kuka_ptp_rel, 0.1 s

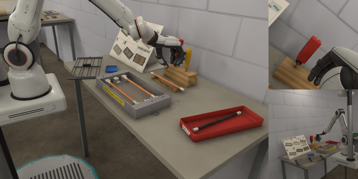R joints 21 17 114 95 25 -122, 712 -128 121, 33 4 -94, 94 7 33, 21, tips 22 45 176, 30 87 178, 5 88 178, -18 88 172, -39 91 155. Torso joints 505. Base. Camera 78 -965 506, 41 79 -46, 89 -46 0

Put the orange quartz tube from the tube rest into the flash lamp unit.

PTP_REL {A1 -0.09, A2 1.50, A3 0.36, A4 1.88, A5 1.63, A6 -4.17}
GRIP(21.0)
